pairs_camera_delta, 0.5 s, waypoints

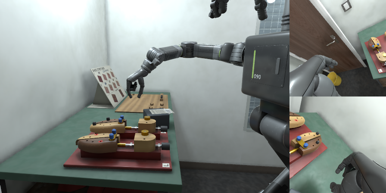R -50 -5 951, -2 98 21, -99 2 -16, 13, tips 15 27 124, 15 67 125, 6 43 74, -10 40 66, -21 39 59. L 197 -174 396, 0 98 22, 97 -5 24, 96, tips 15 12 123, 21 -106 124, 4 -106 125, -13 -107 122, -28 -104 102. Base. Camera 361, 0 -98 -22

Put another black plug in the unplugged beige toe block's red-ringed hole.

R: position x=+64 y=-26 z=+190 rotation rx=+0.1 ry=+9.9 rz=+1.5 thumb thumb_x=+0 thumb_y=+0 thumb_z=+0 index index_x=+0 index_y=+0 index_z=+0 middle middle_x=+0 middle_y=+0 middle_z=+0 ring ring_x=+0 ring_y=+0 ring_z=+0 little little_x=+0 little_y=+0 little_z=+0 | L: position x=+1 y=+0 z=+1 rotation rx=-0.1 ry=+0.0 rz=+0.0 | base forward=+0 left=+0 turn_left=+0.0
